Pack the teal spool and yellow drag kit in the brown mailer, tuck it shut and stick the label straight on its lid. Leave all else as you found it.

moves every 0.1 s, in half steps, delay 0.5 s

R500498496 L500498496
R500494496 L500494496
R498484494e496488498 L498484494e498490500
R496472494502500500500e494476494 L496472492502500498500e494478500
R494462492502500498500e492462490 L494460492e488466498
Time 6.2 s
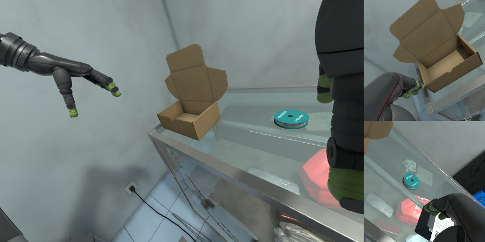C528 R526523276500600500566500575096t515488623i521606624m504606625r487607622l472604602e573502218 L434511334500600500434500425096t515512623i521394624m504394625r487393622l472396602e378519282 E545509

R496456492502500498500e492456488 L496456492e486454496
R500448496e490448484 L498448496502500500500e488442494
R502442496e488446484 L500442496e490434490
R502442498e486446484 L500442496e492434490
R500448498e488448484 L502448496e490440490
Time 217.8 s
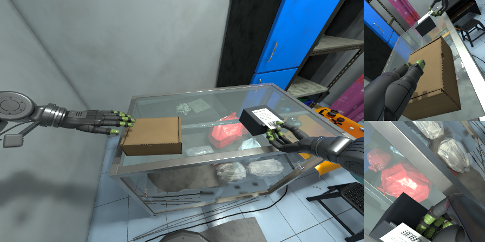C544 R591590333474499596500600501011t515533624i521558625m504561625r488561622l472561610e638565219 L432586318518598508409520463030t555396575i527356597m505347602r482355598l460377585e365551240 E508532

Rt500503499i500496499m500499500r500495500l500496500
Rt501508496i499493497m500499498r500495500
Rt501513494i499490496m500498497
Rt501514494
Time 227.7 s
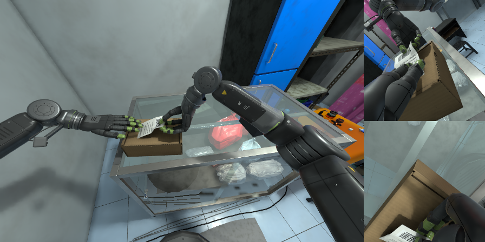C543 R481579333406534496534594494000t515540624i521551626m504553625r488547622l472549610e577566293 L437594328532595505406533486030t555396575i527356597m505347602r482355598l460377585e366562255 E508532

R502498494500504500500 L500506500
R502500494 L500510498
L500510498
R502498496 L500510498
L498508500
L500508498
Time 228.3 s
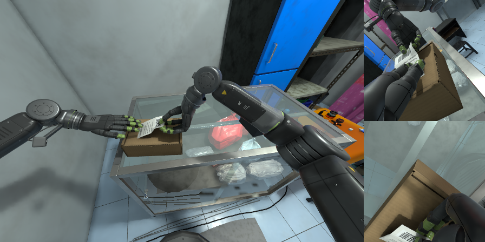C543 R481579333406534496534594493000t515540624i521551626m504553625r488547622l472549610e577566293 L437594328532595505406533486030t555396575i527356597m505347602r482355598l460377585e366562255 E508532

L500506498
L502504498
L502502498
hold
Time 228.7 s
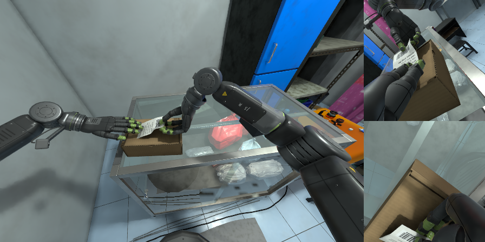C543 R481579333406534497534594493000t515540624i521551626m504553625r488547622l472549610e577566293 L437596328532595505406533486030t555396575i527356597m505347602r482355598l460377585e366562255 E508532

L502500498
L500502498
L500502500
hold
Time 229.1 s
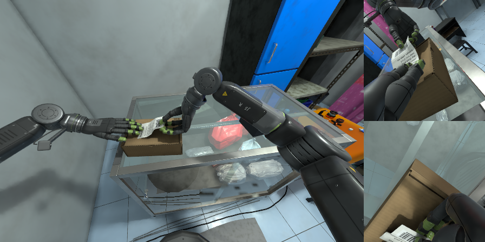C543 R481579333406534497534594493000t515540624i521551626m504553625r488547622l472549610e577566293 L437598328532595505406533486030t555396575i527356597m505347602r482355598l460377585e366562255 E508532

hold
L502498498
Rt502506498m500499500 Lm499502502
hold
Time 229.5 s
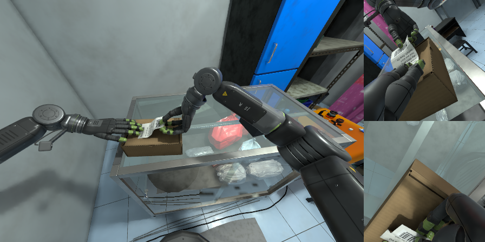C543 R481579333406534497534594493000t515540624i521551626m504553625r488547622l472549610e577566293 L437599328532595505406533486030t555396575i527356597m505346601r482355598l460377585e366562255 E508532

Rt501503499i500497499 L502500498
Rt499500500i500499500m500500499
Rt500499500i500501500m500501500r500501500l500501500 L500502498m499502502
Rt500498500i500502500m500502500r500502500l500502500
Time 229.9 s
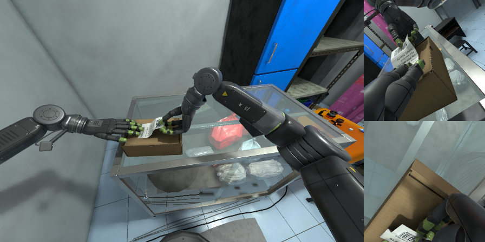C543 R481579333406534497534594493000t515540624i521551626m504553625r488547622l472549610e577566293 L437599328532594505407533486030t555396575i527356597m505346601r482355598l460377585e366563255 E508532

R506498498t500498500i500503500m500503500r500503500l500503500 Lm499502503
R512500499t500498500i500507501m500503500r500504500l500504500 L502500498
R520502499t500494500i500514500m500505500r500511501l500510500
R526502498i500515498r500509500
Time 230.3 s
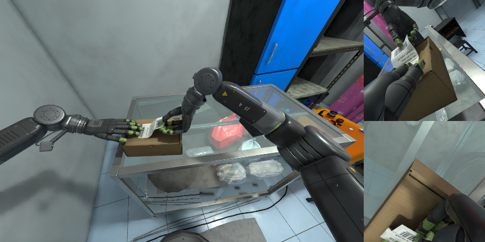C543 R481579333406534497534594493000t515540624i521551626m504554625r488547622l472549610e577566293 L437600328532594505407533486030t555396575i527356597m504346601r482355598l460377585e366563255 E508532

R530500498t500497500i500512497m500503500r500508499l500505499
R530500498i500508498m500501500r500505499l500505500 Lm500502503
R528500498i500499501
R526498498i500495501l500503500 Lm501501501
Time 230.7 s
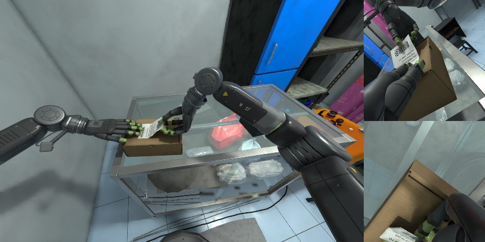C543 R482579333406534497534594493002t515536624i521551626m504557625r488550622l472552610e578566293 L437600328533594505407533486030t555396575i527356597m504345601r482355597l460377585e366563255 E508532

R522498498i500494501m500502501 Lm501503503
Rm500503501 Lm500503504
Rm500504501 Lm500504504
Lm500502502
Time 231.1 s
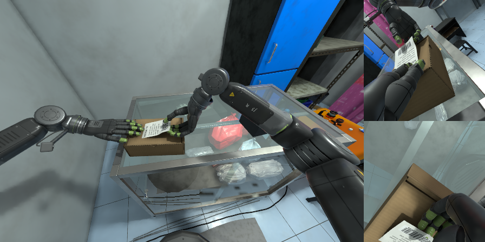C543 R487579333406534498534594493017t515532624i521567624m504561625r488560621l472561609e581567292 L437600328533594505407533486030t555396575i527356597m504346601r482355597l460377585e366563255 E508532

Lm500502501
Rm500504501 Lm500501500
R502498498 L500494498m500501500
R502494498 L500488498m500501500
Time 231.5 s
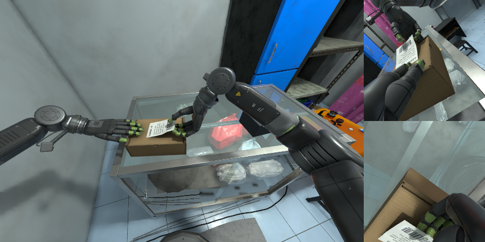C543 R491579334406534497534594493014t515532624i521562625m504560625r488562621l472564609e584567291 L437600328533594505407533486030t555396575i527356597m504347603r482355597l460377585e366563256 E508532

R500492498 L502482498m500500498
R498492498 L506478496m500499496
R494492498 L508478495m500496494
R492494499500498500500 L510480495
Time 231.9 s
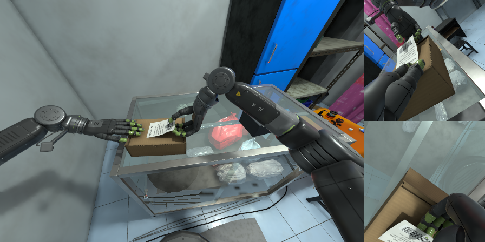C543 R491579334406534497534594493014t515532624i521561625m504560625r488562621l472564609e584567291 L437600328533594505407533486029t555396575i527356597m504348603r482355597l460377585e366563256 E508532

R490496501m501499499 L514486497m500498499
R490496501500498500500 L516490497m500500501
R490496499m500498499 L514492497
R492496499502498500500 L514494497
